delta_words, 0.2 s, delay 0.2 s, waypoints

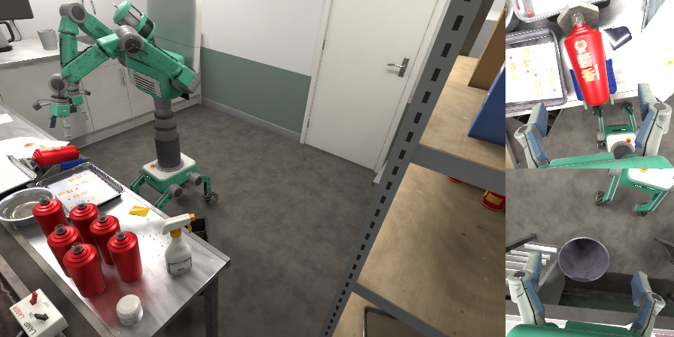R -954 805 1594, 0 100 0, 77 0 -64, 116. L -807 674 1161, -16 96 -23, -81 0 58, 116. Base. Camera 1622, 4 57 82, 100 -7 0

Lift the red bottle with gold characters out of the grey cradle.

R right 0 tipaway 0 L left 6 down 32 near 6 B500500500
